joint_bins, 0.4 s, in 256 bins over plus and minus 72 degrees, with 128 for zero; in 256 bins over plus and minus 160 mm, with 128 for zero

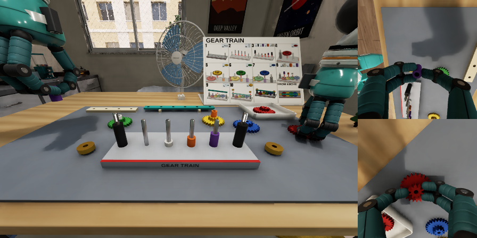R joints 104 87 -96 116 91 -66 -93, 442 -310 13, 0 0 -100, -81 59 0, 22, tips 0 -24 129, 12 16 130, -12 14 130. L joints 88 77 -54 118 -80 98 63, 415 237 111, -12 0 -99, 99 -1 -12, 6, tips 0 14 129, 12 -9 130, -12 -8 130. Torso joints 409. Base. Head 0 26. Camera 191 0 169, 90 0 -44, 0 -100 0

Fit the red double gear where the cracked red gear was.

129 129 129 129 129 126 128 8 128 132 127 128 125 127 128 127 127 128 128 128 128 128 128 128 0 128 128 128 128 128 128 128 128 128 128 128 128 128 128 128
